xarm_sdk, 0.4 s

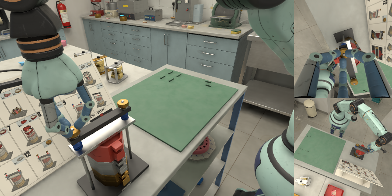R 363 492 238, 0 0 -100, 66 -75 0, 12, tips 0 -15 145, 12 7 145, -12 7 144. Base. Camera 49 588 476, 59 -61 -53, -74 -67 -5
arm.set_servo_cartesian([363.3, 491.9, 237.6, -179.8, 0.0, 41.5])
arm.set_gripper_position(74)
arm.move_thumb(0.0, -14.8, 145.4)
arm.move_index(12.1, 6.7, 144.6)
arm.move_middle(-12.0, 7.0, 144.2)
base.move(0.0, 0.0, 0.0)

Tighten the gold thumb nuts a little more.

arm.set_servo_cartesian([362.6, 491.2, 240.6, -179.8, 0.0, 46.5])
arm.set_gripper_position(117)
arm.move_thumb(0.0, -20.8, 146.4)
arm.move_index(17.0, 9.7, 146.6)
arm.move_middle(-17.5, 9.5, 146.2)
base.move(0.0, -0.1, 0.0)
